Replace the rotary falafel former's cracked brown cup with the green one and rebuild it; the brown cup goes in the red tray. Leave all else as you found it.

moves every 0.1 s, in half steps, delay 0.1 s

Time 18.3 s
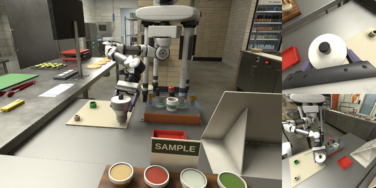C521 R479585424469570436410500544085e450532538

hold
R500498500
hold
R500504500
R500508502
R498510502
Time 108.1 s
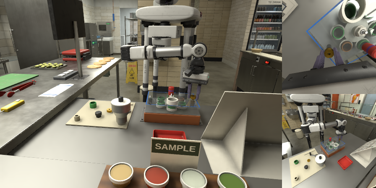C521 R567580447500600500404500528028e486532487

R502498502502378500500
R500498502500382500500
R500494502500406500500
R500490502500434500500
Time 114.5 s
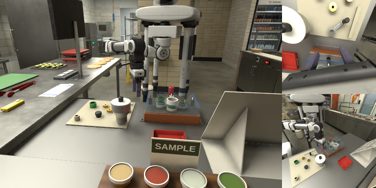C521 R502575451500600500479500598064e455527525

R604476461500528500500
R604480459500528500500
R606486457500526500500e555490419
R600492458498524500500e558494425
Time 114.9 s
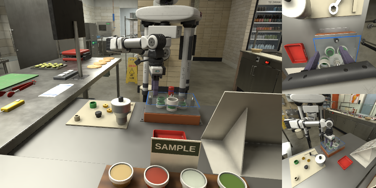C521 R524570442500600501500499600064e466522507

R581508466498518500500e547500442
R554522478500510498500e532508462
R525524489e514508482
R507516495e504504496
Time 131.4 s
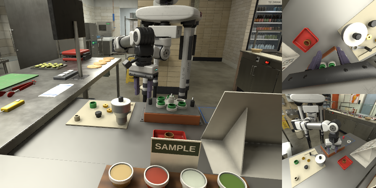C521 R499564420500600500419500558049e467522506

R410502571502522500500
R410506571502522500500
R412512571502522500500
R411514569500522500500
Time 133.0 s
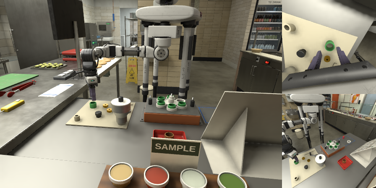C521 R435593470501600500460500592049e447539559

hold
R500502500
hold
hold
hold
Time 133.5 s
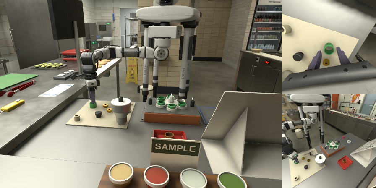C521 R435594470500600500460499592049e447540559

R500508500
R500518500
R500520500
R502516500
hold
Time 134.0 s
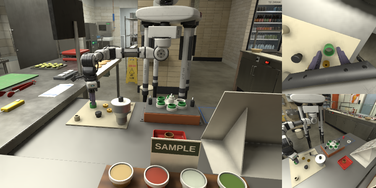C521 R435597470500600500460500592049e447541559

R500504502
hold
R500500500500500500477
hold
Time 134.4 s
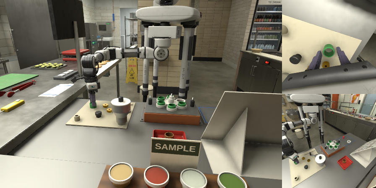C521 R435598470500600500460500592049e447541560

hold
hold
hold
hold
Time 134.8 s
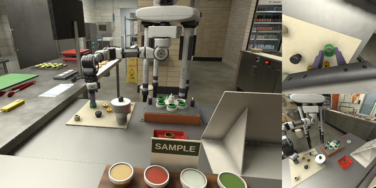C521 R435598470500600500460500592035e447541560

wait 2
R500490500
R500474500
R498452500
R504436498
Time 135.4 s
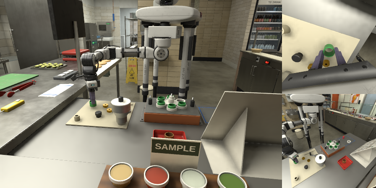C521 R435593470500600500460500592035e447539560

R537436494
R577446489
R599454486
R605458486
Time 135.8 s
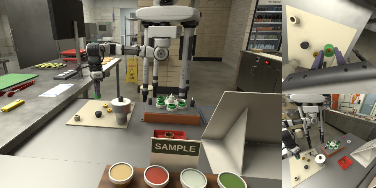C521 R449581468499600500460499592035e447532558

R607462485
R607466485e502490468
R605470486e503490461
R607476485e505484459
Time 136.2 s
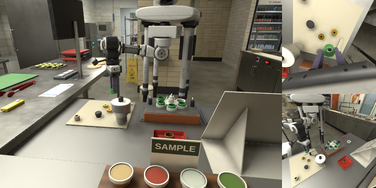C521 R471573465499600500460500592035e448529551

R609476487
R611476487
R609476487
R609478487
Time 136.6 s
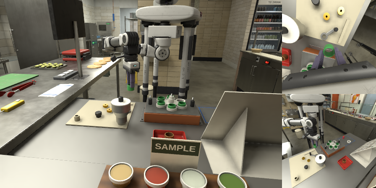C521 R495568463499600500460499592035e451524540

R609480489
R609482489
R609486487
R609490485
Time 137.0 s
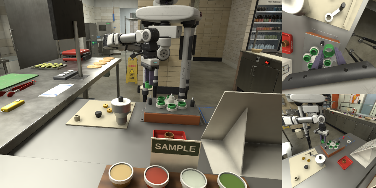C521 R518564460499600500460499592035e457518525

R611496487
R611504487
R609520485
R601536484
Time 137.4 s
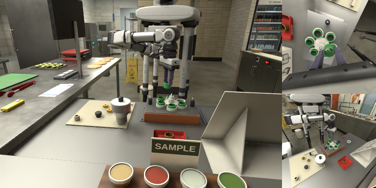C521 R542566458499600501460499592035e468515508

R577556485
R547566490
R522554495
R508534499
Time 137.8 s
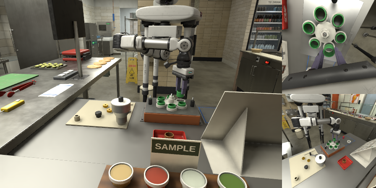C521 R553578455500600501460499592035e474519499

R502516502
R500508500
hold
hold
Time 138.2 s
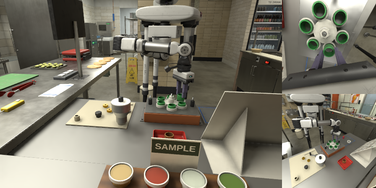C521 R554580456500600500460499592035e474520499

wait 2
R500502502
R500504504
R500508502
R500510500
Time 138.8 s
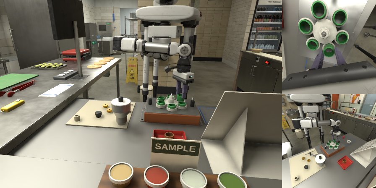C521 R554581456500600500460500592035e474521499

R500512500
R500512502
R500512502
R500512500
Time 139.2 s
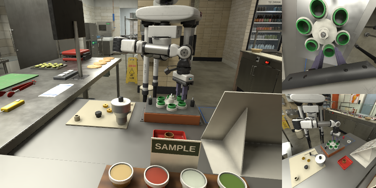C521 R554583456500600500460499592035e474522498

R500512498
R500510500500500500514
R500508500
hold
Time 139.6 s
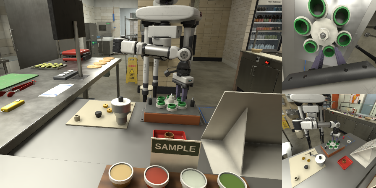C521 R554585456500600500460499592040e474523498

R500502500
hold
hold
R500486500
R502470500
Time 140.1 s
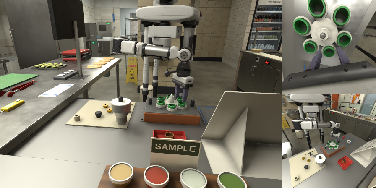C521 R554585456500600501460499592049e474523498

R509454495500504500500
R527444489500510500500
R558454479500516500500
R587472470500522500515
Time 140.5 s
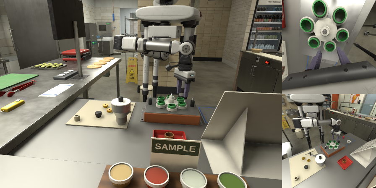C521 R558575454500600500465500594049e479517495

R600498462500524500500
R602516460500524500500
R598528458500526500500
R596536458498526500500
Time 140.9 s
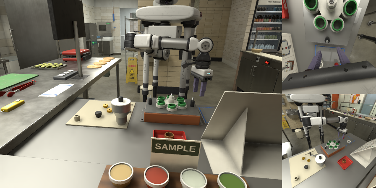C521 R578576447500600501481499598061e499517482

R594542459498526498500
R592546459498524498500
R588550459498524500500
R582554462498524500500
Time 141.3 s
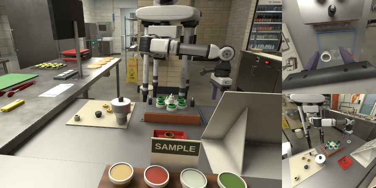C521 R598584438500600501500499600064e519522474

R565552472498518498500
R546546482498510498500
R523532489
R508520497
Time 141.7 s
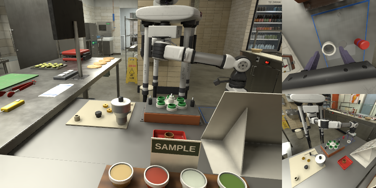C521 R611594433500600500511500599064e530527471

hold
R498504500
hold
R500502500
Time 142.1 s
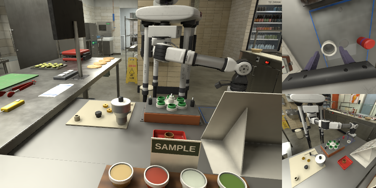C521 R611596433500600500511500599064e530528471

hold
hold
R498514500
R496528500
R498532500
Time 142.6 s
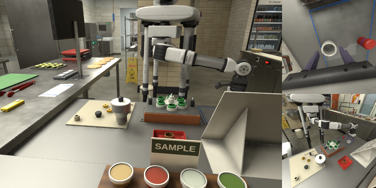C521 R611598433500600500511500599064e529529471

R500524500
R500512500
R500504500
hold
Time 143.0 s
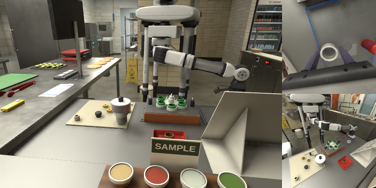C521 R611602433500600500511500599064e530531471

R500500500500500500479
R500500500
hold
hold
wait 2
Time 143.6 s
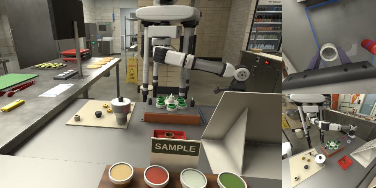C521 R611602433500600500511500599053e530531471

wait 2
R500488500
R500472500
R500448502502500500500
R496426504
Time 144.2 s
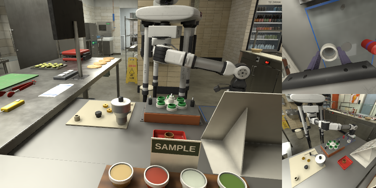C521 R611597433500600499511501599053e529528471

R487410506
R474404505
R454408503
R436418504
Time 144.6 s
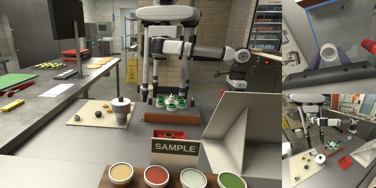C521 R605578434500600499511501599053e524518474

R420430503
R410438503
R402450504
R398462506
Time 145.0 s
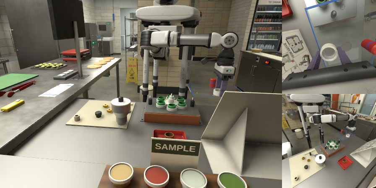C521 R587566434500600499511501599053e508512479

R396474508
R396480506
R394490507
R392496505
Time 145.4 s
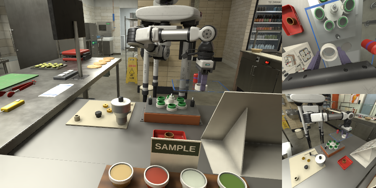C521 R564562435500600499511501599053e491510488

R392506503
R396516502502500500500e435522546
R414528504
R438538505
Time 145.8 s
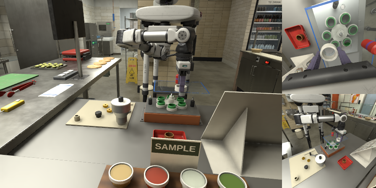C521 R543566436500600499511501599053e477514498

R468536504
R490530501
R500518500
R502508500
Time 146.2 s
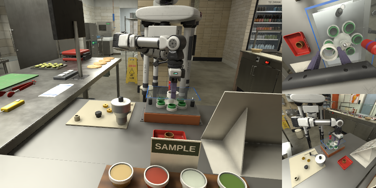C521 R539573436500600499511501599053e474517500

R500502500
R500500500
hold
R500498502
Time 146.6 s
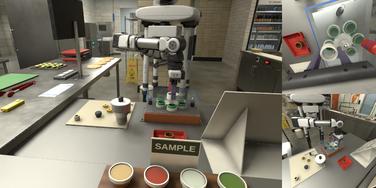C521 R539573436500600499511501599053e474518500

R500498502504500500500
hold
hold
R500500500
R500504500
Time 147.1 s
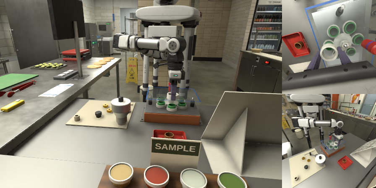C521 R539574436500600500511500599053e474518499

R500508502
R498510502
R498506502
hold
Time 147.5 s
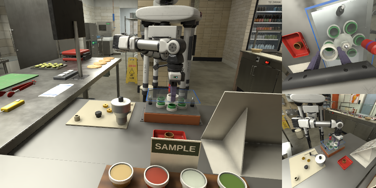C521 R538576436500600500511500599053e474519499

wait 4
R500496502
hold
hold
R500502500
R500510500
R500514502
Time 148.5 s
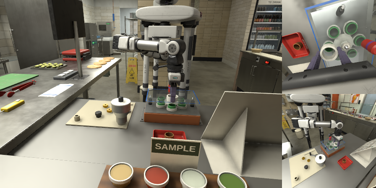C521 R539577436500600500511500599053e474520499

R500514502
R500510502
R502508500
hold
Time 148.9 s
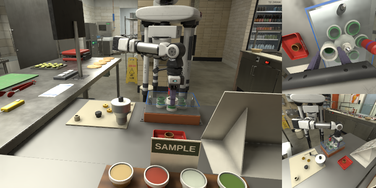C521 R539580436500600500511500599053e474521499

hold
R500500502
hold
hold
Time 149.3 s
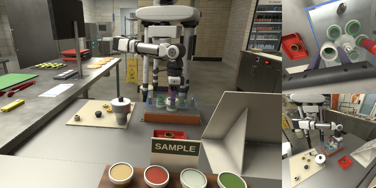C521 R539580436500600500511500599053e474521499

hold
R500498500502500500500
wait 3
R500500500500500500514
R500500500500500500511
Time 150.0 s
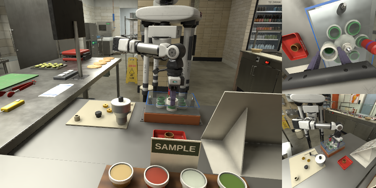C521 R539580436500600501511499599053e474521499

hold
hold
hold
hold
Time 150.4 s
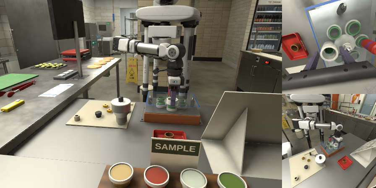C521 R539580436500600501511499599064e474521499

R500492502
R502474502498500500500
R493458505498498500500
R466450516498494500500
